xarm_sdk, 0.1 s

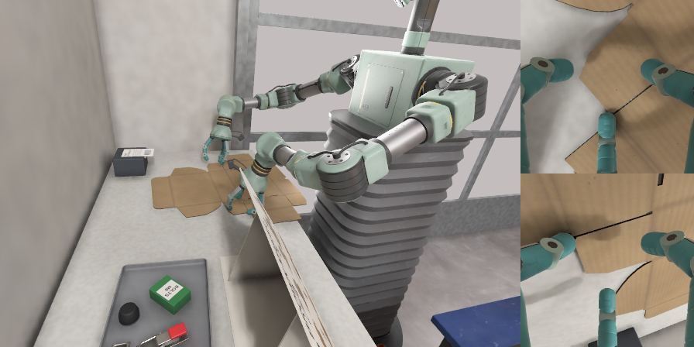R 530 -404 29, 22 30 -93, 53 76 38, 65, tips 0 -39 147, 35 21 147, -35 21 147. L 506 -36 27, 31 -21 -93, -12 -98 19, 64, tips 0 41 147, 35 -20 147, -32 -19 146. Base. Camera 708 746 549, -28 -85 -44, -96 28 8
right.set_servo_cartesian([529.7, -404.4, 29.2, 157.9, 0.5, 145.1])
right.set_gripper_position(388)
right.move_thumb(0.0, -39.3, 146.7)
right.move_index(35.4, 20.7, 146.6)
right.move_middle(-35.5, 20.7, 146.6)
left.set_servo_cartesian([505.8, -36.4, 27.4, 168.7, -19.0, -3.3])
left.set_gripper_position(380)
left.move_thumb(0.0, 40.8, 146.8)
left.move_index(35.4, -20.4, 146.6)
left.move_middle(-32.4, -19.0, 146.3)
base.move(0.0, 0.0, 0.0)

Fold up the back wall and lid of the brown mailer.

right.set_servo_cartesian([484.4, -401.0, 25.6, 157.8, 0.0, 140.5])
right.set_gripper_position(423)
right.move_thumb(0.0, -46.5, 147.6)
right.move_index(35.7, 20.9, 146.7)
right.move_middle(-35.7, 20.9, 146.7)
left.set_servo_cartesian([491.9, -32.6, 25.1, 168.7, -18.9, -7.6])
left.set_gripper_position(430)
left.move_thumb(0.0, 41.1, 146.9)
left.move_index(35.7, -20.6, 146.6)
left.move_middle(-43.7, -21.5, 147.3)
base.move(0.0, 0.2, 0.0)
